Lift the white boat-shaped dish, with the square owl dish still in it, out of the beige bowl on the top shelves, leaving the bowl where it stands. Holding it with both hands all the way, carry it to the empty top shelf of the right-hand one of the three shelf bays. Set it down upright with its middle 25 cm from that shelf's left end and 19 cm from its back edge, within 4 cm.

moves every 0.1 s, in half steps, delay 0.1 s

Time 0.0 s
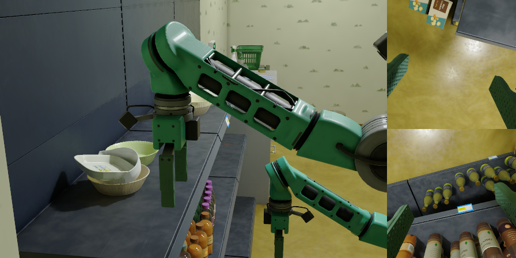C516 R556685550500600500483500401104e639656519 L488587444500600500517500599104e571560417

hold
B502497500
B506488500
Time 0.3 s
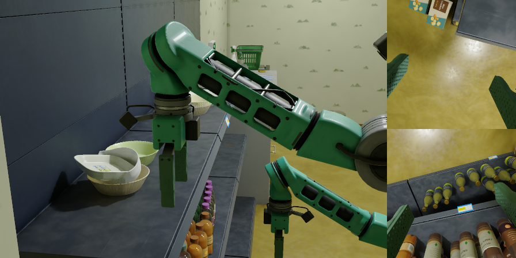C516 R556685550500600500483500401104e638656519 L488587444500600500517500599104e571560417

B513476500
B519465500
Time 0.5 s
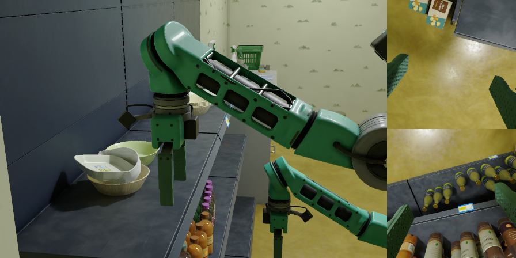C516 R555685554500600500483500401104e637657524 L486587449500600500517500599104e569560422

B524457500
B527450500
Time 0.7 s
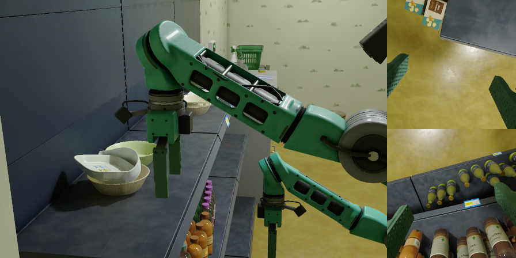C516 R551685565500600500483500401104e633657534 L483587459500600500517500599104e566560432

B529446500
B530445500
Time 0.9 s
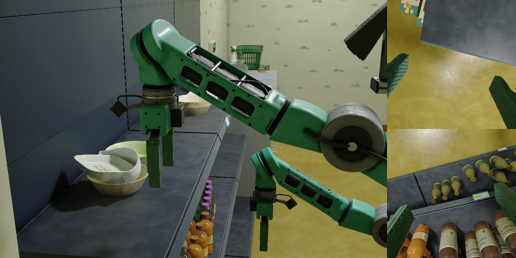C516 R547685578500600500483500401104e629657546 L478587472500600500517500599104e562560444

B529447500
B527451500
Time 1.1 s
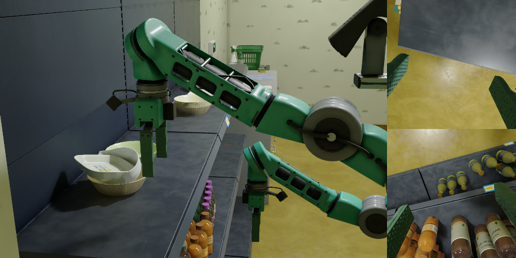C516 R542685591500600500483500401104e625657559 L474587485500600500517500599104e557560457

B523457500
B511466500
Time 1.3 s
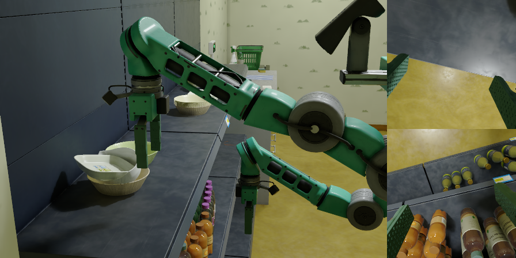C516 R539685601500600500483500401104e621656570 L470587495500600500517500599104e554560468

B501476500
B498488500
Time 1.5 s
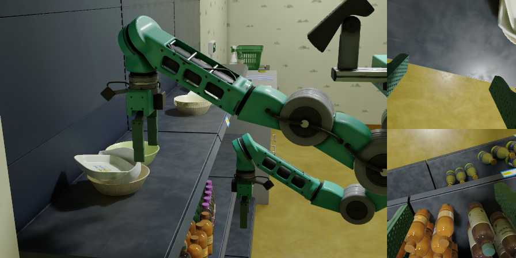C516 R539684607500600500483500401104e622656576 L471587501500600500517500599104e554560473

hold
hold
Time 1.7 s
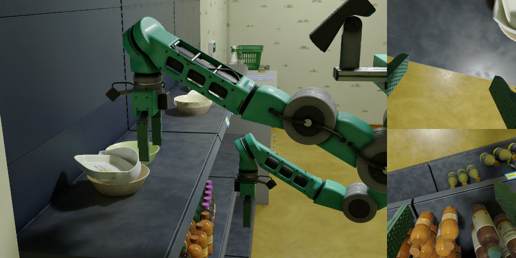C516 R540685608500600500483500401104e622657576 L471587502500600500517500599104e555560474

hold
hold
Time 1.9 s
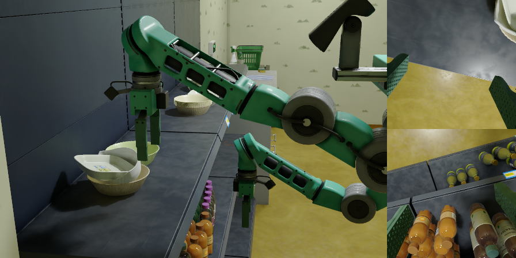C516 R540685607500600500483500401104e622656576 L471587501500600500517500599104e554560474

hold
hold
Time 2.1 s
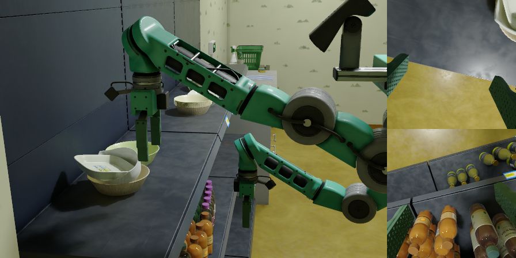C516 R540685607500600500483500401104e622656576 L471587501500600500517500599104e554560474

hold
hold
R500494500 L500494500
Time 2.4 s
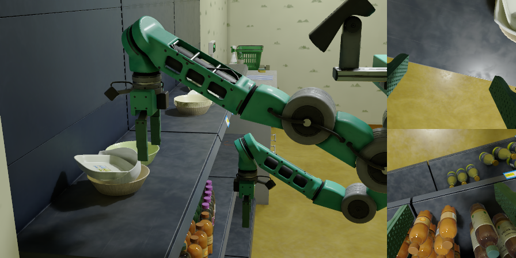C516 R540685607500600500483500401104e622656576 L471587501500600500517500599104e554560474

R500482500e500482500 L500482500e500482500
R500464500e500466500 L500464500e500466500
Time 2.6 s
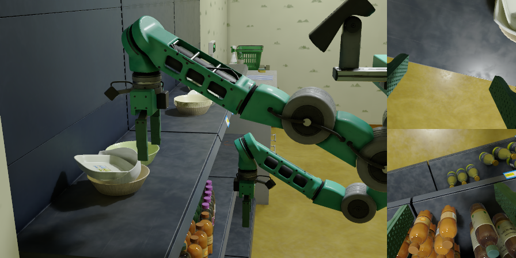C516 R540683607500600500483500401104e622655576 L471586501500600500517500599104e554559474

R500450500e500452500 L498448500e500452500
R500442500e498446500 L498442500e500446500
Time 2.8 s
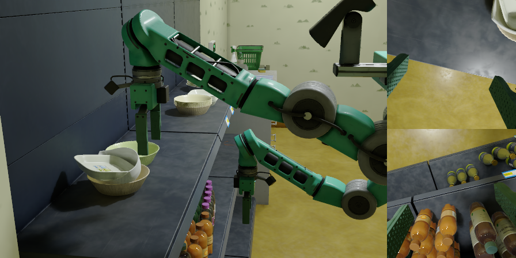C516 R540679607500600500483500401104e622651576 L471581501500600500517500599104e554554474

R500446500e500446500 L500444500e500446500
R500448500e500448500 L500450500e500450500
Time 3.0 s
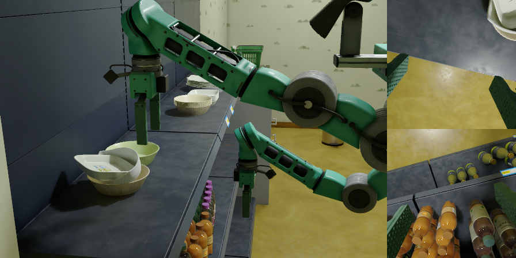C516 R540673607500600500483500401104e622645576 L471575501500600500517500599104e554549474

R500454500e500452500 L500454500e500452500
R500462500e500460500 L498464500e500460500
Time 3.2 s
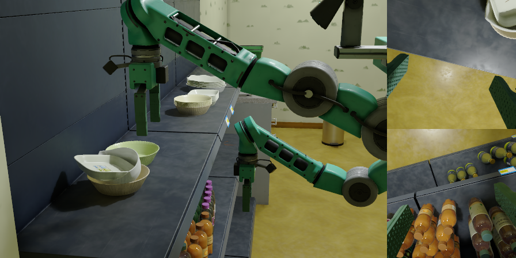C516 R540668607500600500483500401104e622640576 L471571501500600500517500599104e554544474

R500480500e502474498 L498480500e498476502
L500494500
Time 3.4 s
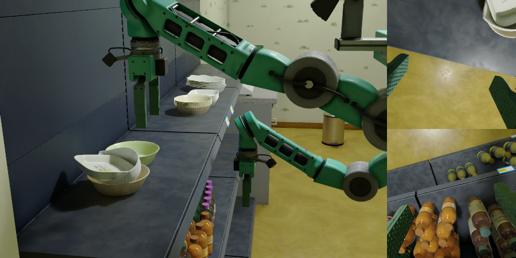C516 R540666607500600500483500401104e622637576 L471568501500600500517500599104e554541474

hold
hold
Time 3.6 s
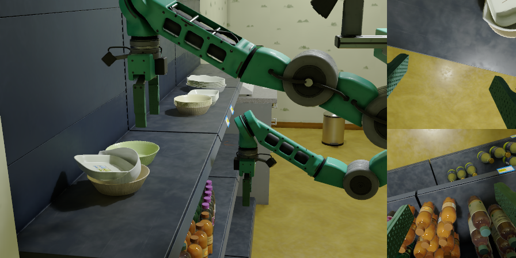C516 R540666607500600500483500401104e622637576 L471568501500600500517500599104e554541474

hold
hold
R496482494504492502500 L498502500498506502500
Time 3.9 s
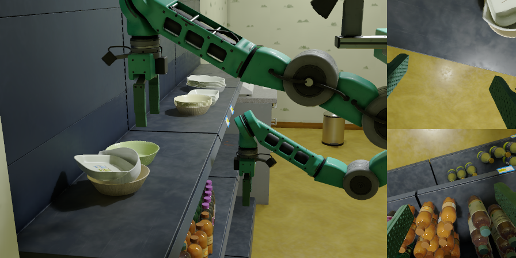C516 R540666607500600500483500401104e622637576 L471568501500600500517500599104e554541474

R491462488506484504500 L496504500496512506500
R483438481510476506500e500454490 L494508500494520508500
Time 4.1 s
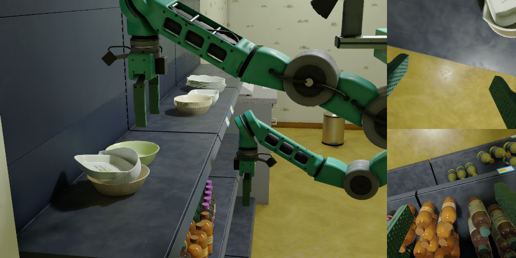C516 R539664607499600502486501401104e622636576 L471568501499600499519501598104e554541475

R481422475514470505500e503434486 L494512498492526510500
R476410469516464507500e505426484 L492512498491530512500
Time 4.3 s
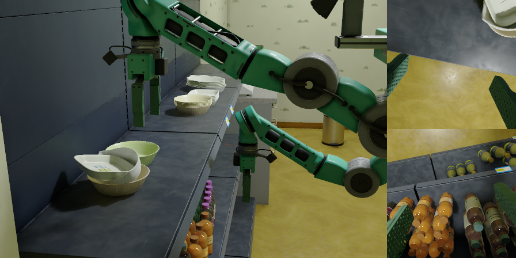C516 R538657605497600505495505400104e622630574 L470569501496600497526504596104e555544475

R476408469516462507500e499440486 L490512498491530512500
R477408471518462507500e495450488 L488510501491528512500
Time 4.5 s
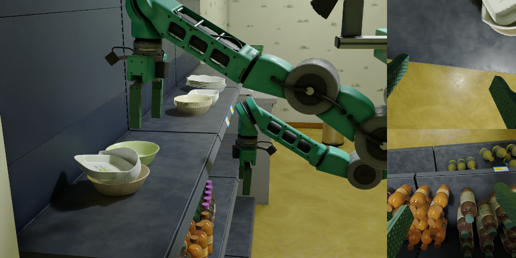C516 R535649601494599510507511401104e622623573 L469570501491599495536508593104e556548476

R475408471518464507500e491458488 L488510501491528512500
R474408469516464507500 L490510502491530512500
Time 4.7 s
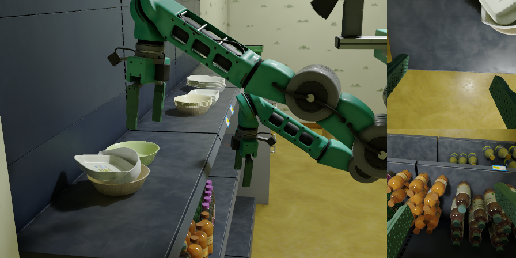C516 R533639599490598515520517403104e622619572 L468571501486599493544512589104e557551476

R475410471516462507500 L492512502493530512500
R470412469516462507500 L490510500493530512500
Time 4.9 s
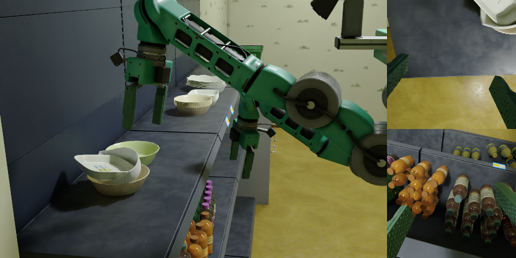C516 R531630596485597519531523408104e620615571 L467572501481598492553517583104e558555477

R467416470516464507500 L490510500491528512500
R462420468516464507500 L488510501491528512500
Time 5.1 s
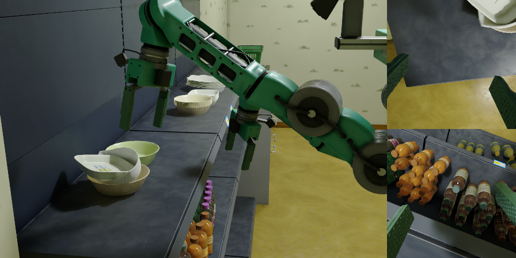C516 R528622593480595523542529414104e618612570 L466573501476597491560522577104e558559477

R458424468516462507500 L490510502491528512500
R452430468516462507500 L490510502491530512500
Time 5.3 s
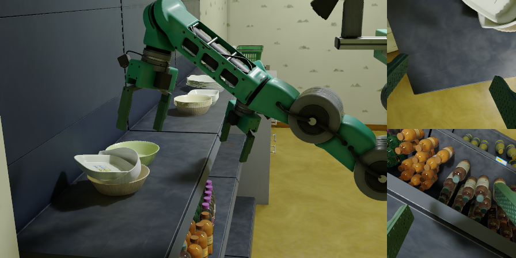C516 R524614590475594525552535422104e615610569 L465574501471595491566527570104e559563477

R448436468516464507500 L490510502491530512500
R444440469516464507500 L488510503493530512500
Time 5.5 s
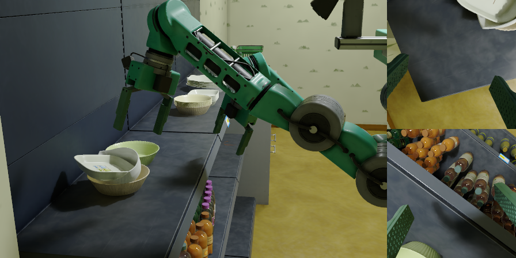C516 R519607587470592527560540431104e612607568 L464575502466594491572532562104e560568478

R440444467516462509500 L490510504493528512500
R434450467516462509500 L490510504491528512500
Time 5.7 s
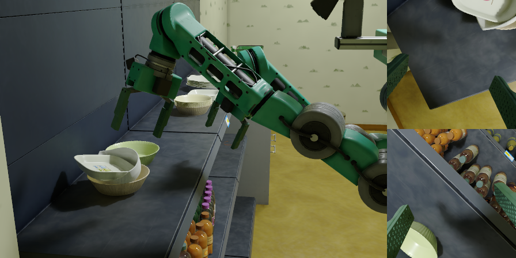C516 R514602583465589528567545441104e608605566 L463576502461592492576536554104e561572477

R428454465516462509500 L490510504491530512500
R424460468516464507500 L490510502491530512500
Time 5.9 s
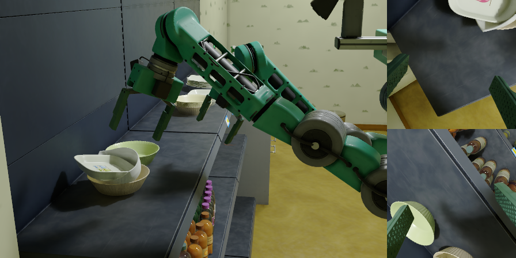C516 R507597580459587528573550453104e604603565 L462577503457590493579542545104e562576477

R420464466516462509500 L490510502491530512500
R418470466516462509500 L490510504491528512500
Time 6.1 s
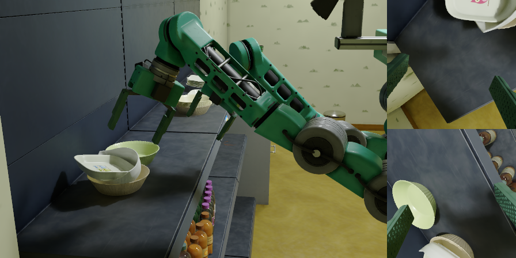C516 R500593577453584527577554465104e599601564 L461578503452588495581546535104e562580477

R416474466516462509500 L490510504492528510500
R412474466516462509500 L490508504493530512500
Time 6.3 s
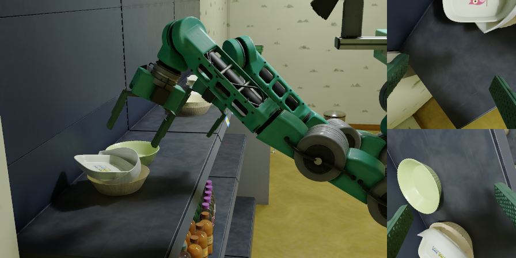C516 R492590574448581526579557479104e595600563 L460579503448586497582551526104e563583476

R410474464516462509500 L490508504491530512500
R412476464516464509500 L492510506491530512500
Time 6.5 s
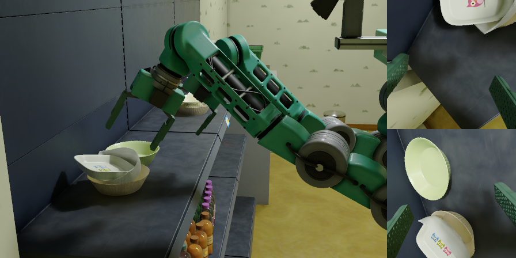C516 R483587570443579523580560492104e591597562 L459580504445583500582555516104e564586476

R412476464516464509500 L492510506491530512500
R414476466516464509500 L492510504493528512500
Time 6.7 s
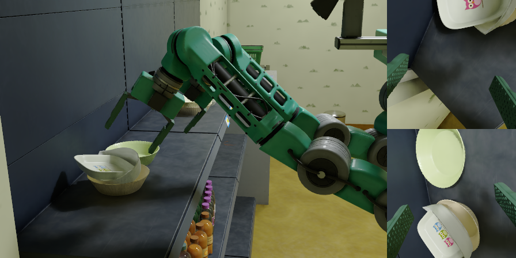C516 R475585567438576520578562505104e587594561 L459581504441581503581558505104e565589475

R420478468514466507500 L492510504492526510500
R437482473512472507500 L494506504494520508500
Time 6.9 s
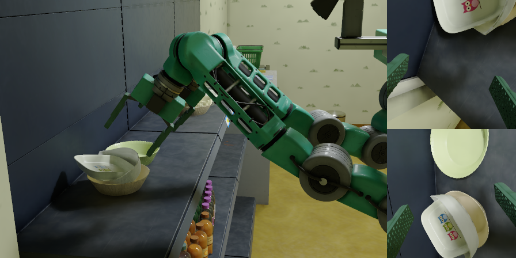C516 R466583563434574517575563518104e583591560 L458582505439579507579562496104e565592474

R453488480508478506500 L494504504496516506500
R473496489504488504500
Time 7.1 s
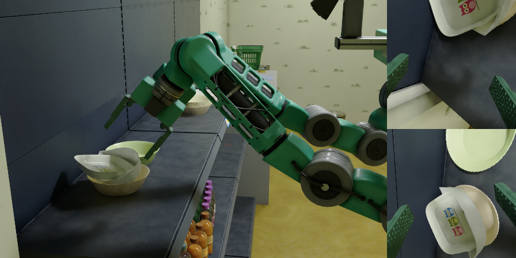C516 R460581561432572514572564527104e581589560 L457582505437577510576564490104e566594473

L500502500498504502500
hold
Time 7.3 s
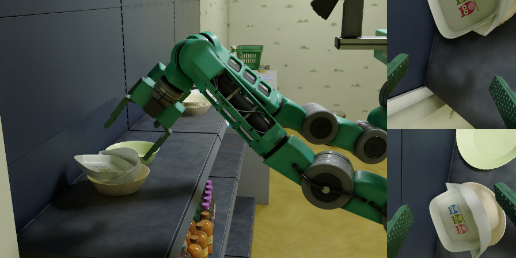C516 R458580560431571512571564531104e580588560 L457583505437577511576564487104e566594473

L500500500500500500500
R500500500
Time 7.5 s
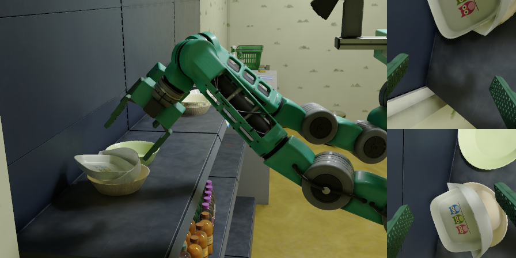C516 R458580560431571512571564531104e580588560 L457583505436576511575565487104e566594473

hold
R498502500502496500460 L502502504502500498460
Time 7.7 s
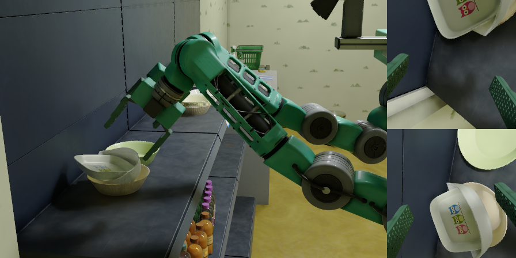C516 R458580560430571512570564531104e580588560 L457583505436576511575564487104e566594473

R494508498508492498460 L503506512504500494460
R486514497516484493460 L503514520507500488460
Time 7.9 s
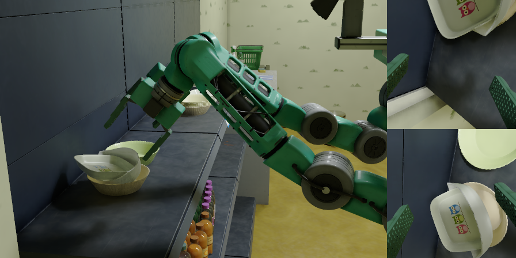C516 R458581560430571512570564532104e580588560 L457583506437577511576564488104e566594473

R480520495524478491500 L501520530513498483500
R476524495527472489500 L502526536515498479460
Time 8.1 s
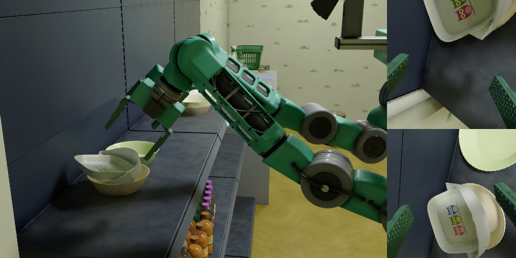C516 R456582559432572512570559540103e579587560 L458584508441579513579561489100e564592474

R476528495529470489460 L504524538517500479460
R476526495530470491460 L506524538517500477460
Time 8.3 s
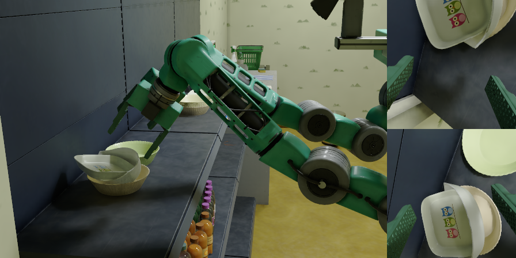C516 R454585559433573513567552552088e578585560 L458587512446583517583555493083e563590474

R476526495530472491460 L506524538517498477460
R476526495529472489460 L504524538517498477460
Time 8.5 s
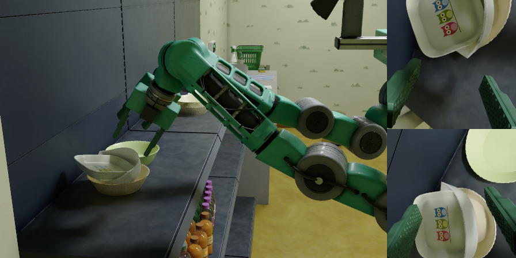C516 R452588559434574513563544564070e576583559 L458589515453585522587549496065e561588475

R476524495529472489460 L504522538517500479463
R476526495529470489466 L504522538517500479500
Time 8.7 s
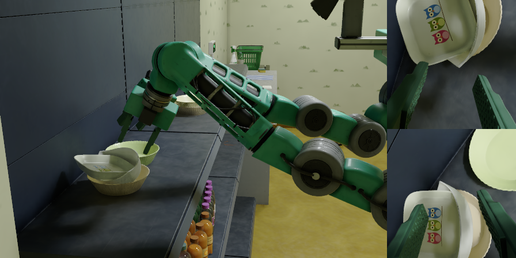C516 R449590558436576515558535574052e575580559 L459592519459587527591543500047e559586475

R476526495527470489500 L506522540517500479500
R476524497528472491500e482490495 L504522538515498479500
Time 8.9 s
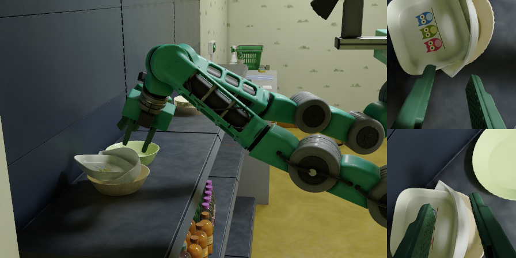C516 R447593557438577516551524582034e573578558 L459594523465588531593536502029e558584475

R476522497528474491500 L504520536515498479500
R480522497524476491500 L504518532513500481500
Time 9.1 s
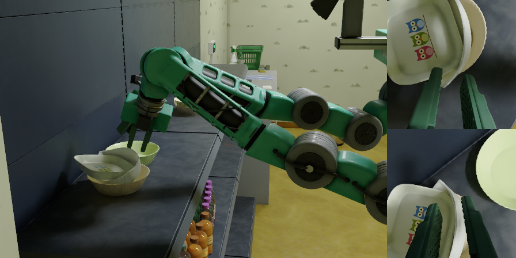C516 R444595557439577517544515589023e571577557 L459596527471589536596529504023e556582476

R484514497518480493500 L503514524511500485500
R490510498512488495500e496496496 L501508516508500492500
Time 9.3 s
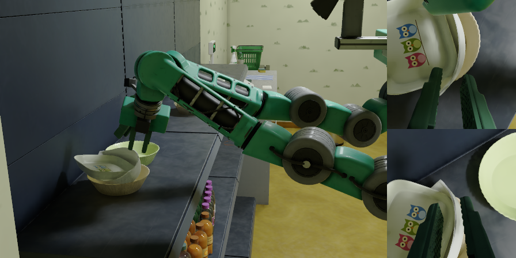C516 R442597557440578519537506593023e570574557 L460598530477589539597523505023e555580476

hold
hold
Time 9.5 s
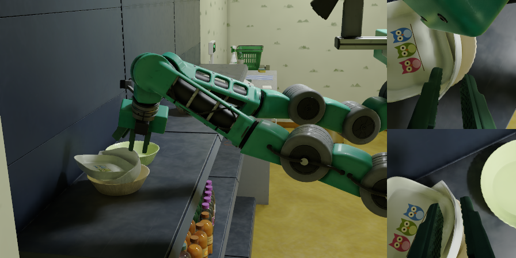C516 R441598557440578519534503594023e570574557 L460599531479589542598520506023e555580476

hold
hold
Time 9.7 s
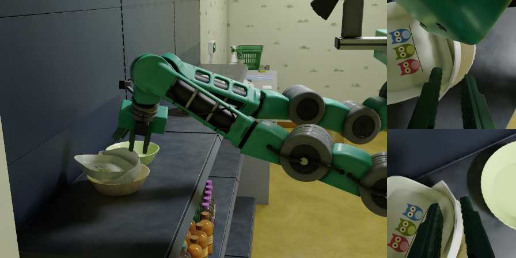C516 R441598557440578519534502594023e570574557 L460598531479588542598520506023e555580476

R496512500 L500512502
R494524502 L498522504500500498500
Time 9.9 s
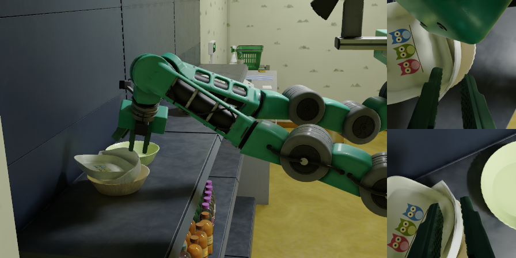C516 R441598557440578519534503594023e570575557 L460599531479588542598520506023e555580476

R490536504 L498536506
R488540505500500498500 L496538508
